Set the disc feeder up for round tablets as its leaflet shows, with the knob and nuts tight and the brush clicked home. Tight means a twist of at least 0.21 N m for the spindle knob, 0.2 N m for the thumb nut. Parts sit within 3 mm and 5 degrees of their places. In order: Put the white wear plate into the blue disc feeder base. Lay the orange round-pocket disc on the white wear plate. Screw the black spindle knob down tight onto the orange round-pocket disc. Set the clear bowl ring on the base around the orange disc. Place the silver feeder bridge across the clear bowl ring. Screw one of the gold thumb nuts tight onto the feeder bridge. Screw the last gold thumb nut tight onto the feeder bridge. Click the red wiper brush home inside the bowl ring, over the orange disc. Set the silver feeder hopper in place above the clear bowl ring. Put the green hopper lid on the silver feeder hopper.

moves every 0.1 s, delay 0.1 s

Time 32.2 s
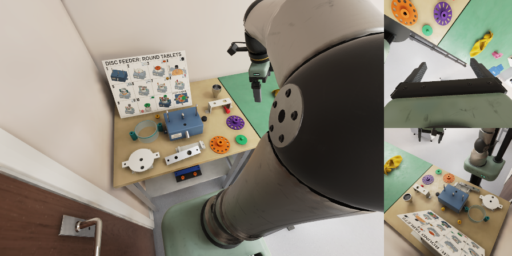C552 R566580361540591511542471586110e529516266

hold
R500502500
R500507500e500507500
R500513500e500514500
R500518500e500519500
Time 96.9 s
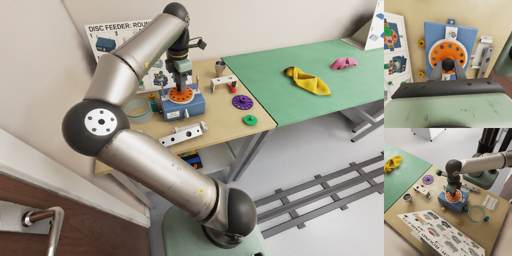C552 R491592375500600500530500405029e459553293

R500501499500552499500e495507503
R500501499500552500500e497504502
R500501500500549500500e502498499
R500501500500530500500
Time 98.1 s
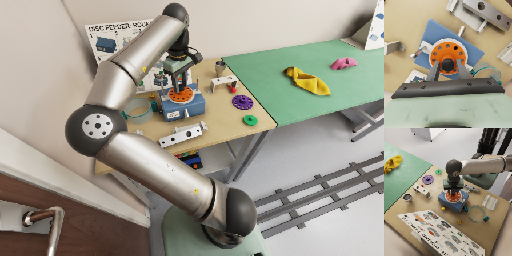C552 R491592375500600500438500421040e459554293

R500500500500496500500
R500500500500477500500
R500500500500458500500
R500499500500450500500
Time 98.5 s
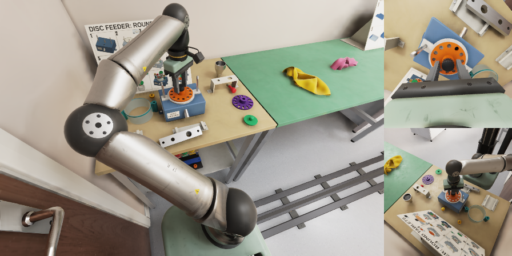C552 R491592375500600500459500409040e462549291

R500499500500448500500e519478491
R500500500500448500500
R500500500500448500500
R500499500500448500500
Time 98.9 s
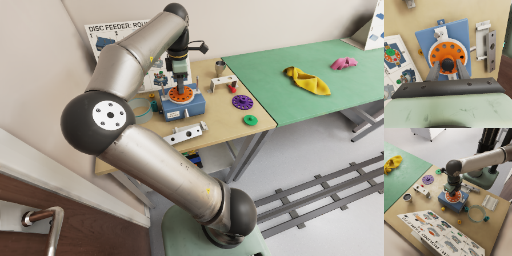C552 R491592375500600500536500407040e471539287

R500500500500448500500
R500500500500448500500
R500500500500448500500
R500500500500448500500
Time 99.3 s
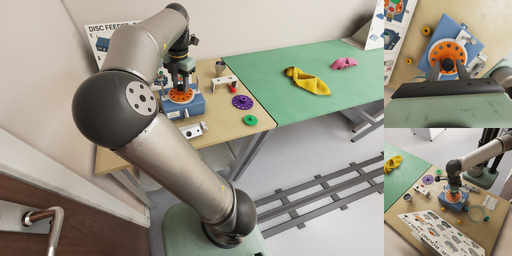C552 R491592375500600500592500461040e484530285

R500500500499448500500
R500499500500448500500
R500499500500449500500
R500500499500449500500
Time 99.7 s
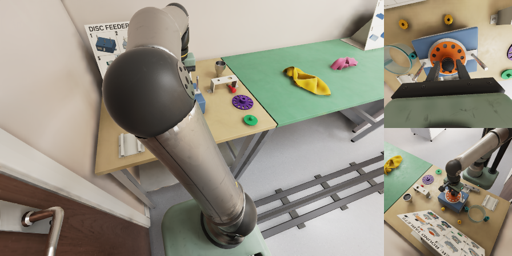C552 R491592375500600500592500538040e495524285

R500500500500448500500
R500500500500448500500
R500500501500448500500
R500500500500448500500
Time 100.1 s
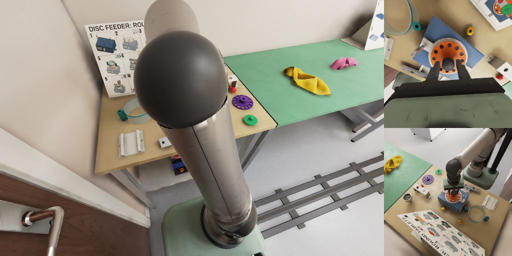C552 R491592375500600500537500593040e502522286

R500500500500448500500e515496502
R500500500500448500500
R500500500500448500500e504499501
R500500500500448500500
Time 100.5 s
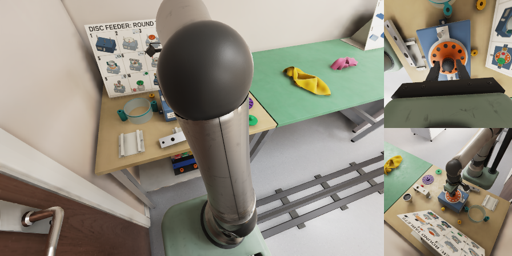C552 R491592375500600500459500591040e506521287

R500500500500448500500e500500500
R501500500500448500500
R499500500500452500500
R500500500500470500500
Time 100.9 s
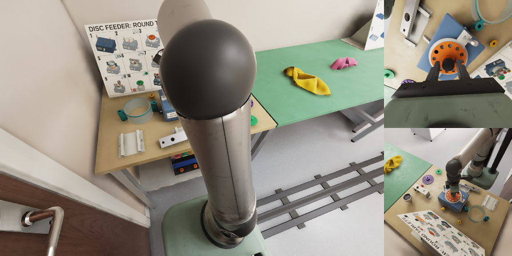C552 R491592375500600500407500535040e507520287

hold
hold
hold
R500500500500500500460
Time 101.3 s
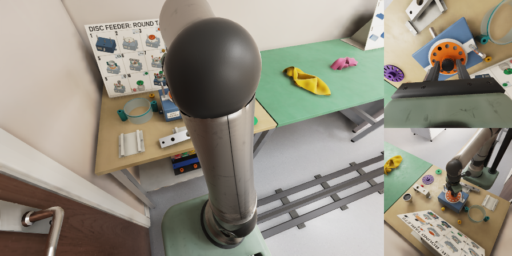C552 R491592375500600500402500519040e508520287

hold
hold
hold
R500500500500512500500
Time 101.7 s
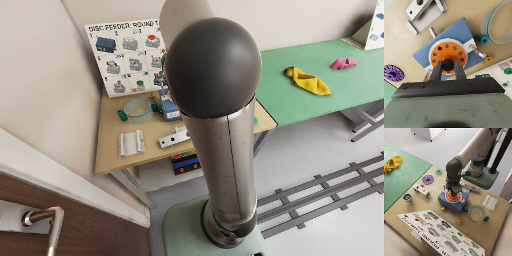C552 R491592375500600500402500519029e508520287

R500500500500533500500
R500500500500547500500e493501499
R500500500500552500500
R500500500500552500500
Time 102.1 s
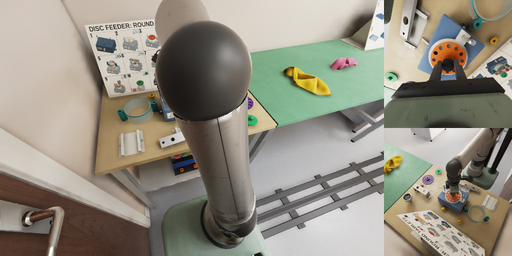C552 R491592375500600500432500573029e504521287

R501500500500552500500e488504498
R501500500500552500500
R501500500500552500500
R501500500500553500500e482506497
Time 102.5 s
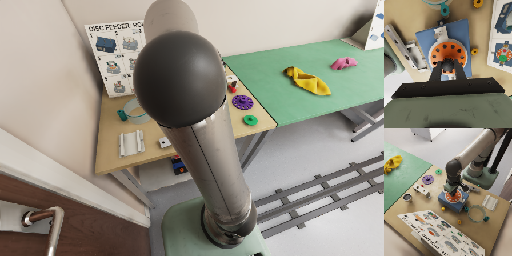C552 R491592375500600500504500600029e498523286

R501500499500553499500
R501500499500552499500
R501500499500552499500
R501500499500552499500
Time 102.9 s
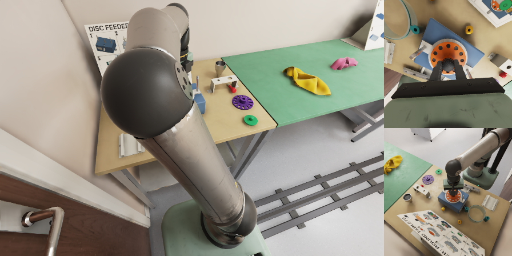C552 R491592375499600500575500566029e487528285

R501500499500552499500
R501500499500552499500
R501500498500552499500
R500500498500552499500
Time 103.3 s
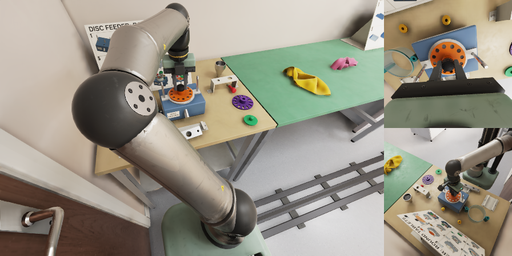C552 R491592375500600500600500493029e476535286

R500500498500552499500
R500500498499552500500
R500500499499552500500e476525510
R500500499499552500500
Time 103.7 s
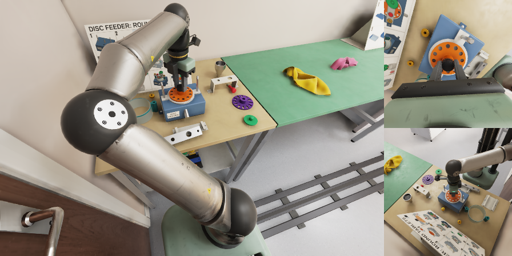C552 R491592375500600500557500418029e465545289

R500500499500552500500
R500500499500552499500e482526511
R500500499500552499500e489517508
R500501500500553500500e494509505
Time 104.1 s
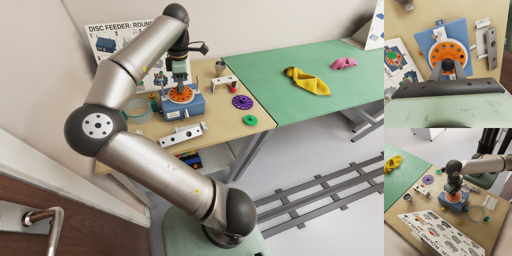C552 R491592375501600500491500400029e458554293

R500501499500553501500e498504503
R500501499500541500500
R501501499500520500500
R500501499499506500500
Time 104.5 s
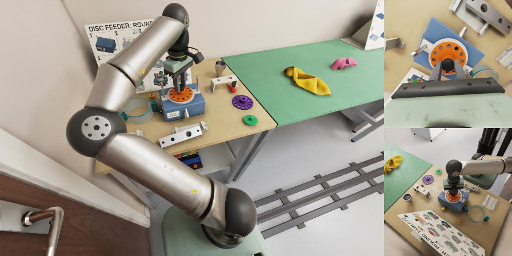C552 R491592375500600500439500420029e457556295

hold
hold
R500501500500509500500e505491496
R500501500500516500500e505491495
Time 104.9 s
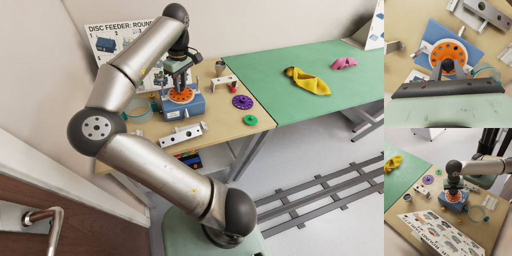C552 R491592375500600500434500424029e458555294

R500500500500512500500
hold
hold
R500500500500501500514
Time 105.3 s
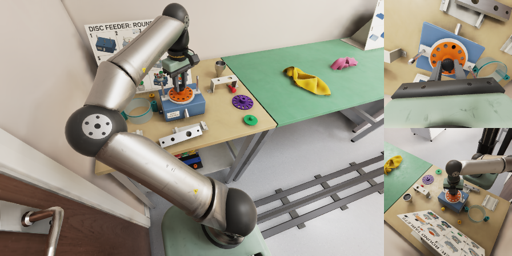C552 R491592375500600500427500431029e458554294

hold
hold
hold
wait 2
R500495500
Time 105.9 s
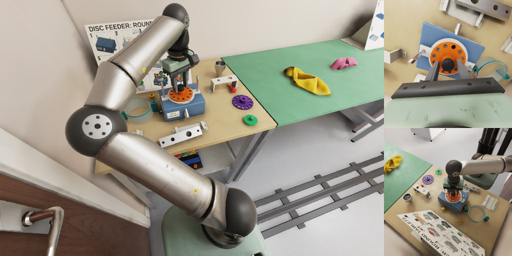C552 R491592375500600500427500432043e458554294

R500490500
R500483499e510486497
R500479500e515480495
R501482500e512485497
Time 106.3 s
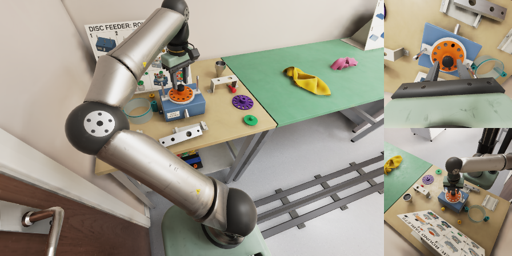C552 R491585375500600500427500432043e462549293

R500489500
R499495500
hold
R500500500
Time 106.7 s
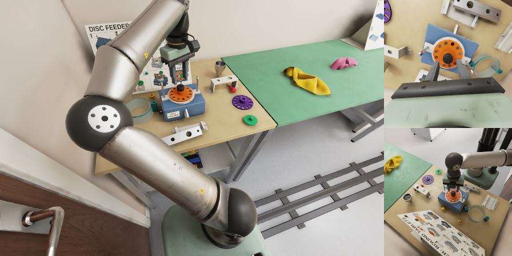C552 R491582375500600500427500432043e464548293

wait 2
R499500500 B500499500
R497500499 B500498500
R496500499 B500496500
R495500499 B500495500
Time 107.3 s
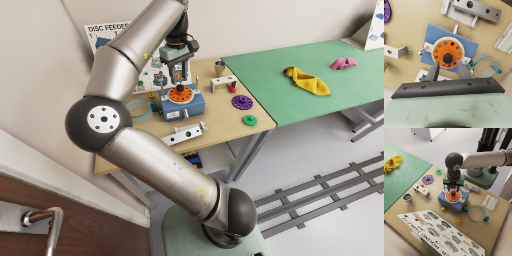C552 R490582375500600500427500432043e463548292

R494500498 B500493500
R492500497 B500492500
R491500497 B500490500
R489500497 B500489500
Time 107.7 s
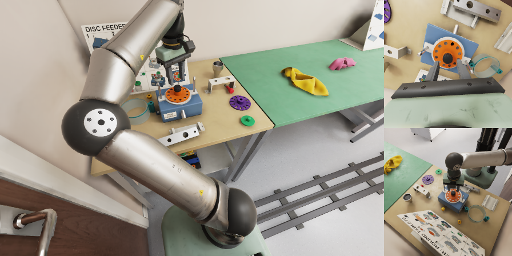C552 R487582374500600500427500432043e462548290

R489500497 B500488500
R488500496 B500487500
R487500496 B500486500
R486500496 B500486500
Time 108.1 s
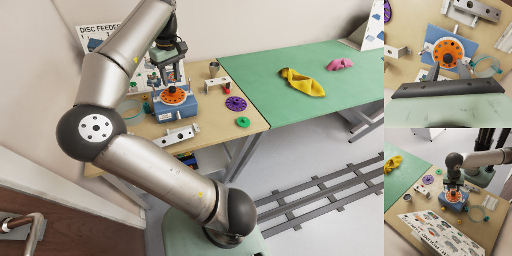C552 R480582372500600500427500432043e460549288

R485500496 B500485500
R485500495 B500484500
R485500495 B500484500
R484500495 B500484500
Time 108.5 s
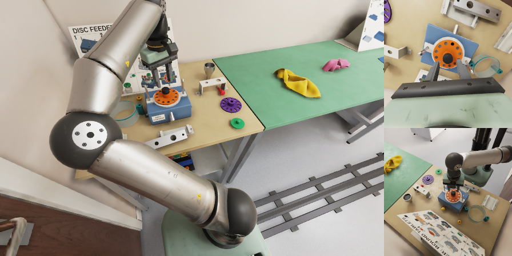C552 R474582370500600500427500432043e459550285

R485500496 B500484500
R485500496 B501484500
R484500495 B501484500
R485501495 B499484500
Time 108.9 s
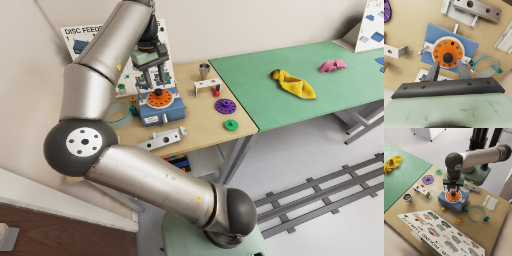C552 R468582368500600500427500432043e458551283

R487500495 B499485500
R486500496e496505497 B501486500
R486500496 B501487500
R488500496 B500487500
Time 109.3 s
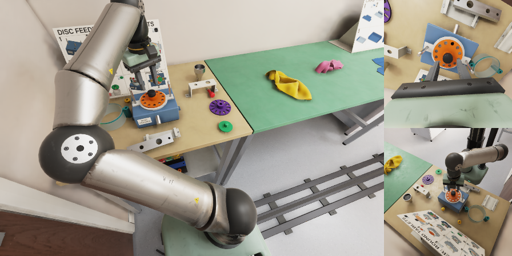C552 R462582366500600500427500432043e456553281

R490500497 B500488500
R491500498 B500490500
R491500497 B500491500
R492500497 B500492500
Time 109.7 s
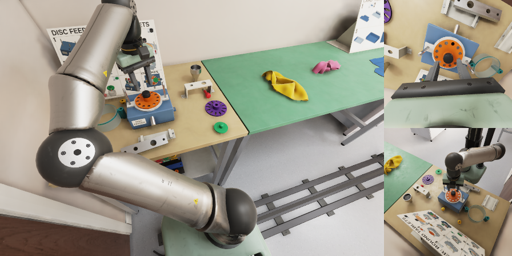C552 R457582365500600500427500432043e455554280

R494500498 B500494500
R496500499 B500496500
R497500500 B500497500
hold
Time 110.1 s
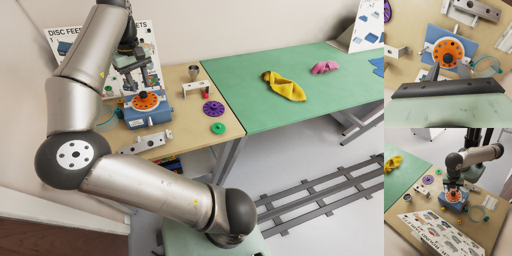C552 R455582364500600500427500432043e455554279

R499500499
hold
R500500500
hold
hold
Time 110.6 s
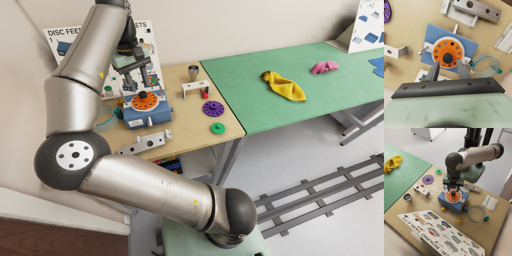C552 R455582364500600500427500432043e455554279

R498494499500497500497e507491499
R495488498500492501500e516480497
R487485496500481502500e523472495
R478487495500469502500e522475497
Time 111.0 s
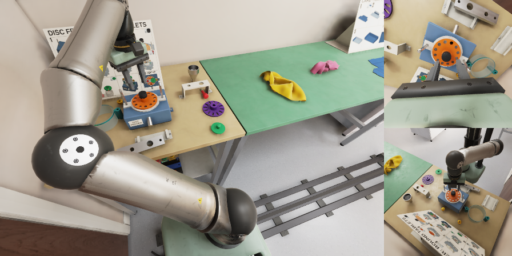C552 R452578363499600500438499422040e461546278

R475490493500460503500
R475495493500455504500
R476497494500453505500
R477499495501452505500
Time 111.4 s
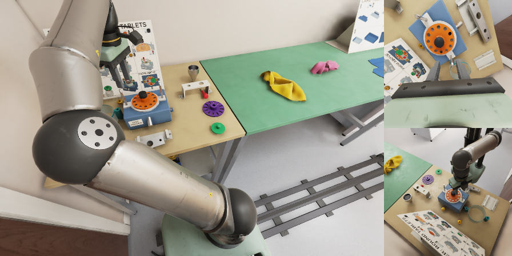C552 R440575360494600497509498400040e468540278

R479500495502452505500
R480501494503453506500
R480502495503453506500
R481503495504453506500
